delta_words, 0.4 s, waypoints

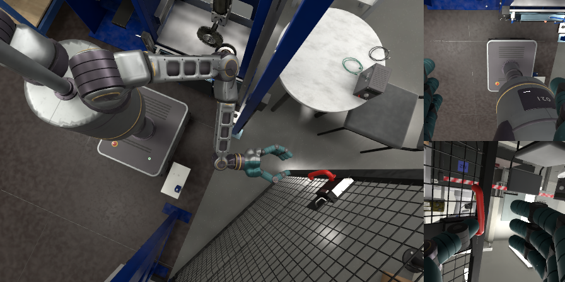R 388 1217 31, 98 20 -5, 2 15 99, 55, tips 0 -43 232, 37 40 234, 0 40 235, -37 40 234. L -562 832 730, 0 100 0, 92 0 -39, 202, tips 0 120 232, 37 -117 235, 0 -117 235, -37 -117 235. Camera 1538, 1 99 13, 100 -1 0

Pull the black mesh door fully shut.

R right 54 up 20 near 30 tipaway 1 cw 3 tipright 4 open 1t500499500i500501500m500500500r500500500 L right 0 tipaway 0t500500500i500500500m500500500r500500500
